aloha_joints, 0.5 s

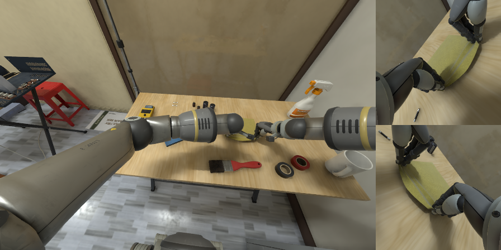R joints -55 126 37 98 33 -17 75, 662 -290 26, 1 0 -100, 95 31 1, 0, tips 12 31 106, 17 41 105, 3 40 106, -11 38 103, -23 39 92. L joints 86 1 -87 76 26 -67 67, 663 -157 29, 1 -1 -100, -95 30 -1, 0, tips 10 -31 106, 17 -38 104, 4 -40 106, -10 -38 102, -23 -39 92. Torso joints 159. Camera 279 8 527, 64 6 -76, 10 -99 0
[1.506, 0.025, -1.525, 1.328, 0.459, -1.163, 1.168, 0.00, 0.010, -0.031, 0.106, 0.017, -0.038, 0.104, 0.004, -0.040, 0.106, -0.010, -0.038, 0.102, -0.023, -0.039, 0.092, -0.952, 2.208, 0.643, 1.707, 0.573, -0.293, 1.309, 0.00, 0.012, 0.031, 0.106, 0.017, 0.041, 0.105, 0.003, 0.040, 0.106, -0.011, 0.038, 0.103, -0.023, 0.039, 0.092, 0.159]

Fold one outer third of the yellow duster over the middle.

[1.467, 0.067, -1.559, 1.528, 0.396, -1.290, 1.274, 0.00, 0.014, -0.054, 0.099, 0.016, -0.032, 0.102, 0.004, -0.034, 0.103, -0.010, -0.038, 0.102, -0.023, -0.039, 0.092, -0.961, 2.053, 0.674, 1.896, 0.455, -0.402, 1.313, 0.00, 0.014, 0.054, 0.099, 0.016, 0.030, 0.100, 0.004, 0.035, 0.103, -0.011, 0.038, 0.103, -0.023, 0.039, 0.092, 0.159]
